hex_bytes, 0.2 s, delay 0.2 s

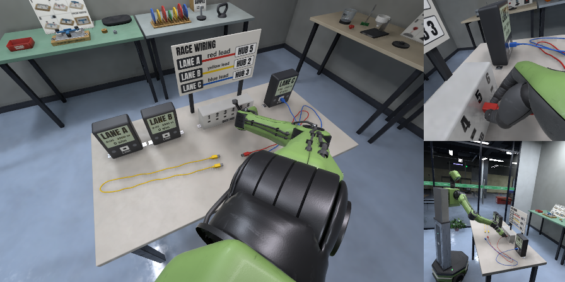R 158 642 693, -31 70 64, 91 2 42, 3, tips 16 34 124, 16 59 125, 7 45 62, -10 43 56. Base. Head -54 52. Camera 697, 0 78 62, 100 0 0

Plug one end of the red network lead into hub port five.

7F58147F6800800800FF97F97EA8087F482180D800800800800800800800800800800800
